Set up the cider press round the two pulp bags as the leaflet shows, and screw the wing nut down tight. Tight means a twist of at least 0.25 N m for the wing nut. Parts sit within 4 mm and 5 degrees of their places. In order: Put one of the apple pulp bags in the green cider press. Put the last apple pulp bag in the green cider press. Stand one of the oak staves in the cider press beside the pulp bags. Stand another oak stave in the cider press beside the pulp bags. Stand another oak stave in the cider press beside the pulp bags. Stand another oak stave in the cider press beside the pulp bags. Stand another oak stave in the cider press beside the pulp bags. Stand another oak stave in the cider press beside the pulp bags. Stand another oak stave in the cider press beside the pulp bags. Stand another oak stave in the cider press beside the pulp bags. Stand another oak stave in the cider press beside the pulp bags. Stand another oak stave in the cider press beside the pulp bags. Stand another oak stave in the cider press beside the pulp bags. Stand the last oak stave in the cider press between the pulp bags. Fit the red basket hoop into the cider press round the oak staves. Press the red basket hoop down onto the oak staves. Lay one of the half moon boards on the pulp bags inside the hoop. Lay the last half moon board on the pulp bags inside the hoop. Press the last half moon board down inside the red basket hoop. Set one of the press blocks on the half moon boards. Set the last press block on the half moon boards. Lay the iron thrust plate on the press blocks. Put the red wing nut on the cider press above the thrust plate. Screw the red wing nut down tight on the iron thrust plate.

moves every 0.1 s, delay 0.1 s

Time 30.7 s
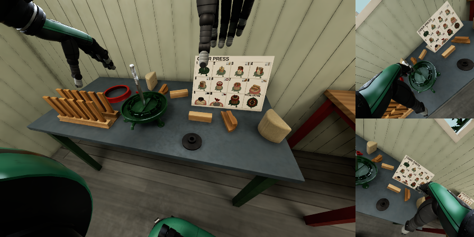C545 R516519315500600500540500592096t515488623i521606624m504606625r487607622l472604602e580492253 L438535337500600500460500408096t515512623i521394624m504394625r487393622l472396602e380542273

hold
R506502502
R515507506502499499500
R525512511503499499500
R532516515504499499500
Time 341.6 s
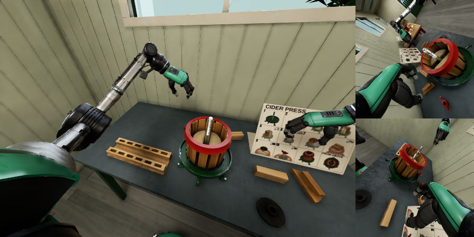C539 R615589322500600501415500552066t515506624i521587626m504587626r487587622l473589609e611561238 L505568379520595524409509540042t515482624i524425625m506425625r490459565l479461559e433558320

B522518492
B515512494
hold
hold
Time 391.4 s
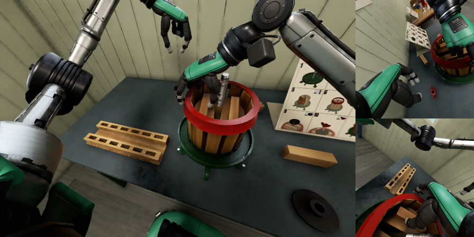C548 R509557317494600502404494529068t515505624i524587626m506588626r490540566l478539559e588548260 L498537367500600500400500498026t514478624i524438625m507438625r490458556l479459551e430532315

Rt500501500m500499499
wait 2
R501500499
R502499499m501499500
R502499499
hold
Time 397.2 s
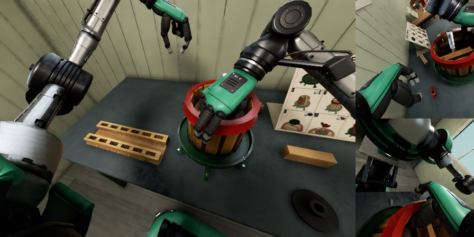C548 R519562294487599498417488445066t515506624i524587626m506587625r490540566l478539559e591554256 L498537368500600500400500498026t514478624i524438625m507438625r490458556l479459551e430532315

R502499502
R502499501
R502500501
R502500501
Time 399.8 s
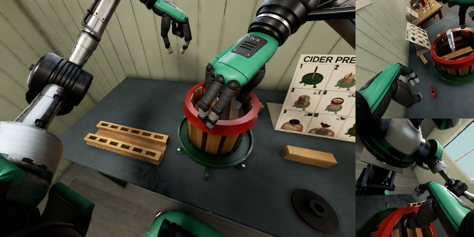C548 R521546295487599498417488445082t515498625i523596626m506594626r490538582l480537568e592543258 L498537368500600500400500498026t514478624i524438625m507438625r490458556l479459551e430532315

Rm499507499r499551516l492561515
Rr501525500l497535497
Rr500509499l500514494
R501499500t500507501i500497501m500497500r500499499l500496502
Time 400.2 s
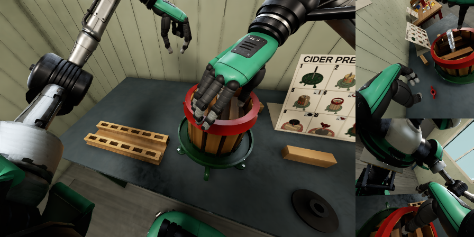C548 R521546295487599498417488445096t515488623i521606624m504606625r488601622l472597606e592543258 L498537368500600500400500498026t514478624i524438625m507438625r490458556l479459551e430532315

R506499500500504499500t500513501i500492501m500491500r500491499l500490503
R513499499499509499500t500516501i500489501m500488500r500489500
R519498499499513499500t500513500i500488500m500488500r500489500l500492501
R522498499499515498500t500511500i500489500m500488500r500488500
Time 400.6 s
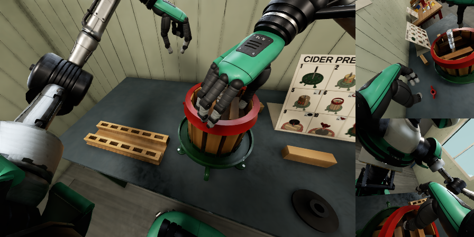C548 R524546294488599498414488451083t515500624i521597626m504598625r488596622l473588609e594543256 L498537368500600500400500498026t514478624i524438625m507438625r490458556l479459551e430532315

R523499499500517498500t500506500i500489500m500488500r500490500e522498479
R524501499500517498500t500504500i500499500m500499500r500497500l500502500
R524500500499517498500t501511500i500497500m500499500r500498500l500500501
R523499500499517498500t500500501i499500500l500499500
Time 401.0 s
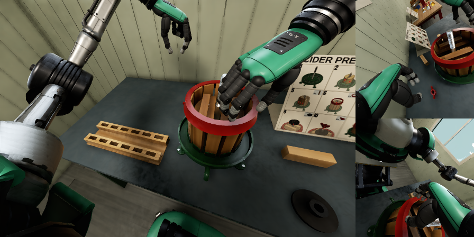C548 R534546294490600500404491473060t515510624i521585626m504585625r488584622l472586609e603543247 L498537368500600500400500498026t514478624i524438625m507438625r490458556l479459551e430532315

R523498499499517498500t500506500i500494500m500495500
R523498498499517498500t500496500i500497500m500496500
R523499498499517498500
R523499499499517498500
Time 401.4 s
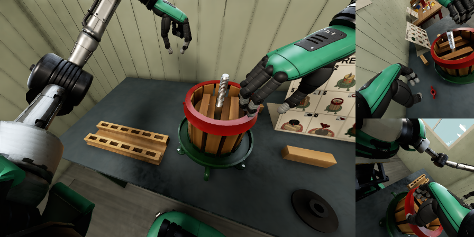C548 R544546294493600501400493499052t515515625i521582626m504583625r488583622l472584609e610543238 L498537368500600500400500498026t514478624i524438625m507438625r490458556l479459551e430532315

R524499499499516498500
R524499499500516498500e512494477
R523499500500517498500
R523500500499517498500
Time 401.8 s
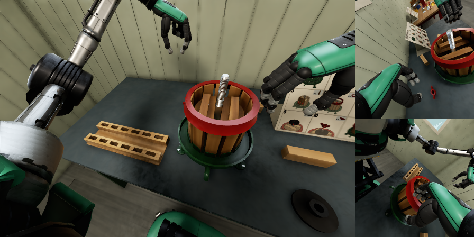C548 R555545294496600501403496525055t515512625i521582626m504582625r488583622l472584609e615541228 L498537368500600500400500498026t514478624i524438625m507438625r490458556l479459551e430532315

R523500500499517498500
R522501499499517498500
R522505499500517499500
R522510500500517499500
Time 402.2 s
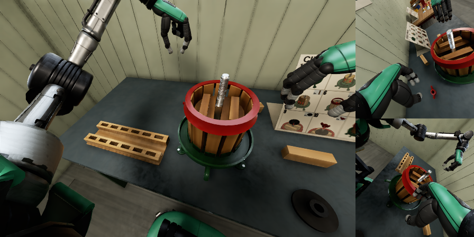C548 R565546293499600500413499549055t515512625i521582626m504582625r488583622l472584609e619540219 L498537368500600500400500498026t514478624i524438625m507438625r490458556l479459551e430532315

R522515500499517500500
R521518500499517500500
R520519500500517500500
R520519500500517501500
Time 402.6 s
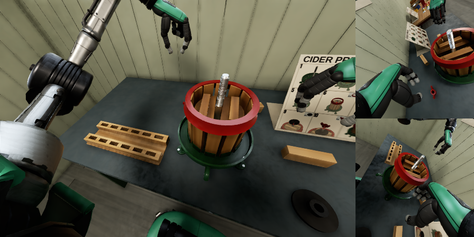C548 R575552293499600499429500570056t515512625i521582626m504582625r488583622l472584609e621540208 L498537368500600500400500498026t514478624i524438625m507438625r490458556l479459551e430532315

R520520500500517501500
R520520500500517500500
R521520500500517500500
R521520500500517501500
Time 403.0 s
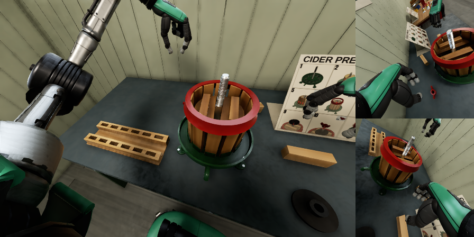C548 R583561293498600499449499586056t515512625i521582626m504582625r488583622l472584609e621540198 L498537368500600500400500498026t514478624i524438625m507438625r490458556l479459551e430532315

R520519499500517501500
R520519499500517500500
R521520500500517500500
R520520500500517500500
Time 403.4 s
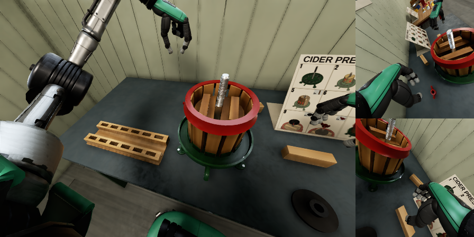C548 R593570293497600500473499596056t515512625i521582626m504582625r488583622l472584609e621538190 L498537368500600500400500498026t514478624i524438625m507438625r490458556l479459551e430532315

R520520500500517500500
R520520500500517500500
R519520500500517501500
R519520499500517501500
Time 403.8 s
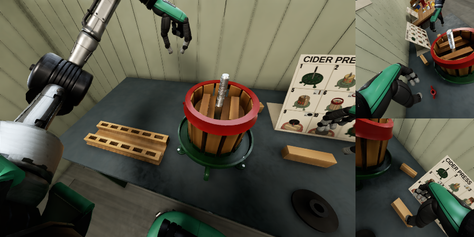C548 R602579293496600501499499600056t515512625i521582626m504582625r488583622l472584609e620538186 L498537368500600500400500498026t514478624i524438625m507438625r490458556l479459551e430532315

R520520499500517500500
R519519499500516500500
R515514500500513500500
R510509500500508500500
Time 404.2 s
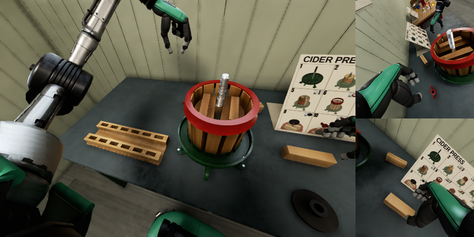C548 R610587293495600502524500597056t515512625i521582626m504582625r488583622l472584609e620538184 L498537368500600500400500498026t514478624i524438625m507438625r490458556l479459551e430532315

R504504500500504500500
hold
hold
R500499500
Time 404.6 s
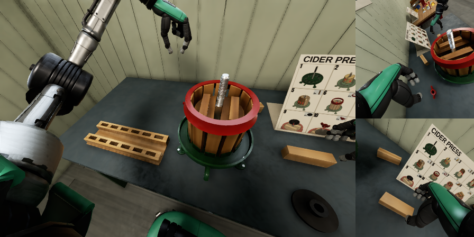C548 R613590293495600502532500595056t515512625i521582626m504582625r488583622l472584609e620539184 L498537368500600500400500498026t514478624i524438625m507438625r490458556l479459551e430532315

R500500500
R500506500
R500513501
R500520501
R500525501
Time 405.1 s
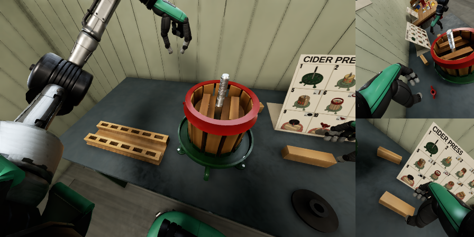C548 R613594293495600502532500595056t515512625i521582626m504582625r488583622l472584609e620540185 L498537368500600500400500498026t514478624i524438625m507438625r490458556l479459551e430532315

R501525500
R501522500
R500517500
R499512500
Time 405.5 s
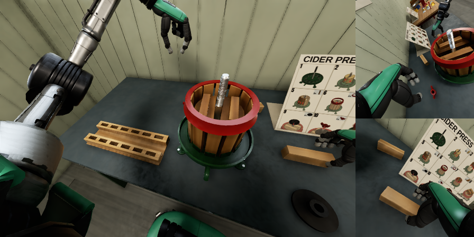C548 R613603293495600502532500595056t515512625i521582626m504582625r488583622l472584609e620542186 L498537368500600500400500498026t514478624i524438625m507438625r490458556l479459551e430532315

R500508500
R501505500
hold
hold
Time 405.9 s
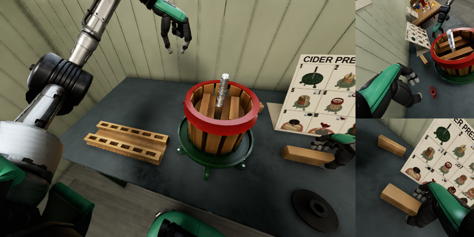C548 R613607294495600502532500595056t515512625i521582626m504582625r488583622l472584609e620543186 L498537368500600500400500498026t514478624i524438625m507438625r490458556l479459551e430532315

hold
Rt500504500i500495500m500495500r500495500l500494500
hold
Rt500504500i500495500m500495500r500495500l500494500
Rt500504500i500495500m500495500r500495500l500494500
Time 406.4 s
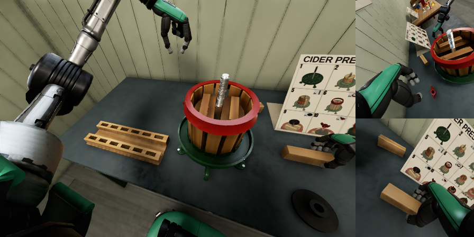C548 R613607294495600502532500595048t515515625i521578626m504578625r488579622l472579609e620543186 L498537368500600500400500498026t514478624i524438625m507438625r490458556l479459551e430532315

Rt500504500i500495500m500495500r500495500l500494500
Rt500504500i500494500m500495500r500495500l500494500
Rt500504500i500494500m500495500r500495500l500494500
Rt500505500i500494500m500495500r500495500l501495500
